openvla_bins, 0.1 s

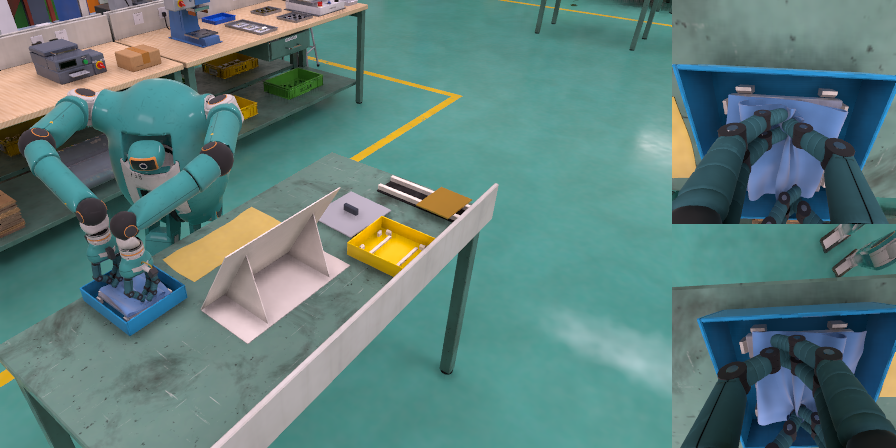R -631 161 1525, 0 82 57, 62 -44 65, 0, tips 0 0 142, 12 -6 142, -12 -4 145. L -524 196 1477, 0 82 57, -62 45 -64, 0, tips 0 7 145, 12 -4 146, -12 -3 146. Base. Camera 1052, 0 -82 -57

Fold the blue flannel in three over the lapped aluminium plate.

128 128 128 128 128 128 1 128 128 128 128 128 128 128 128 128 128 128 128 128 128 128 0 128 128 128 128 128 128 128 128 128 128 128 128
